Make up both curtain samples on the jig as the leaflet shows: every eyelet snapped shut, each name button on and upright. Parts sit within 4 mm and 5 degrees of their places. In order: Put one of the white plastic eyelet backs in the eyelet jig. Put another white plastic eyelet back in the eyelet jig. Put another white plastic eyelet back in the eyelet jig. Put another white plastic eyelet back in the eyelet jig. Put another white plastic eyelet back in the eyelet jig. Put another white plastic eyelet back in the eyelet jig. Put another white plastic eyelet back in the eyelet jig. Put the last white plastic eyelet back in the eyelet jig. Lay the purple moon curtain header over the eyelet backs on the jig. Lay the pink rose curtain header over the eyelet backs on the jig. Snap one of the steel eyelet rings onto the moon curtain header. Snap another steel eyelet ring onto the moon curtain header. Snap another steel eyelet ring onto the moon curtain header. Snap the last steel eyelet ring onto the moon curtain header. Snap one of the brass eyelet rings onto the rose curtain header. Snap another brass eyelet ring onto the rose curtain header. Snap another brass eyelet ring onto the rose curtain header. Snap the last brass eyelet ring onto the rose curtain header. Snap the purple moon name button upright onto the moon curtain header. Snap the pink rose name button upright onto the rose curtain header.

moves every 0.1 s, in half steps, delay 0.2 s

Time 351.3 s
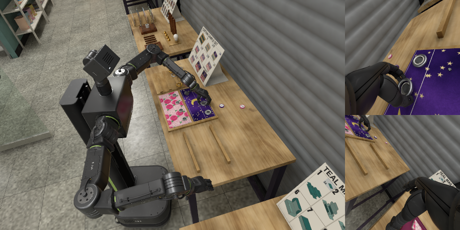C545 R499720359499600500585500553081t513490603i518589604m503589605r489590602l476588586e407686339 L522764537502600499404502529042t513488605i520433605m505434606r492466553l482466548e446690587

hold
Lt500499500m500501500
Lt500501500i500499500m500499500
Lt500502500i500498500m500498500
Lt500503500i500497500m500498500
Lt500504500i500497500m500498500
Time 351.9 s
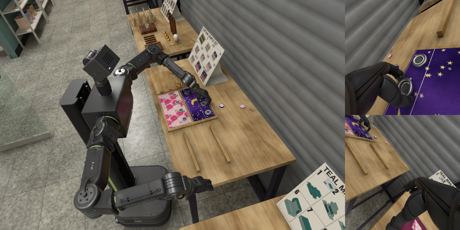C545 R499720359499600500585500553081t513490603i518589604m503589605r489590602l476588586e407686339 L522765537502600499404502529043t513488605i520433605m505433606r492466553l482466548e446690587

Lt500506500i500497500m500496500
Lt500506500m500497500
Lt500506500
hold
hold
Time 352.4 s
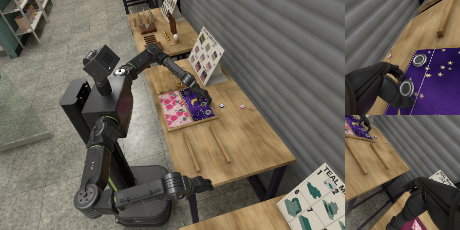C545 R499720359499600500585500553081t513490603i518589604m503589605r489590602l476588586e407686339 L522765537502600499404502529052t513493605i520429605m505428606r492466553l482466548e446690587

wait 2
L496494502
L497490504
L497488504t501500500m500499500
L499488503t500498500i500499500r500500501l500500501
L498492501r500500502
Ll500501502
